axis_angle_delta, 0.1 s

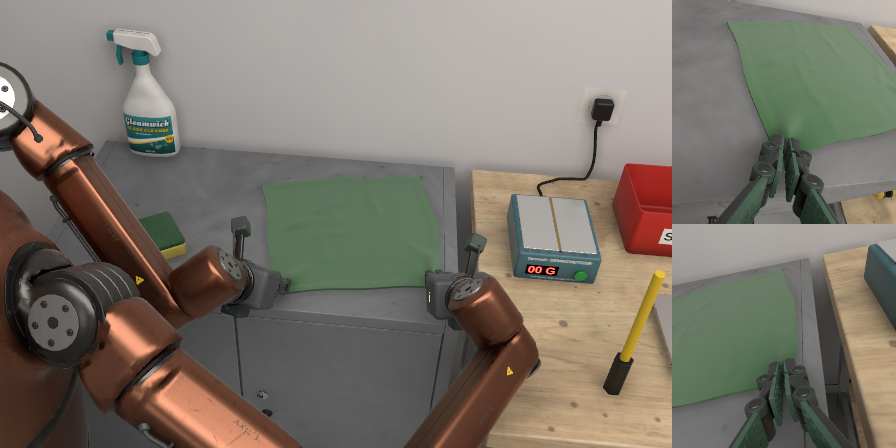R 417 -673 23, 80 18 -57, 22 -98 0, 4. L 370 -410 24, 70 -22 -68, -30 -95 1, 5. Camera -507 -577 897, 77 6 -64, 10 -99 2

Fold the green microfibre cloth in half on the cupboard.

right position: 0.0 -0.1 0.4; rotation: -0.15 0.99 -0.08 0.4; gripper: 0.5
left position: -0.1 0.1 0.5; rotation: 0.83 0.56 -0.04 0.6; gripper: 0.5
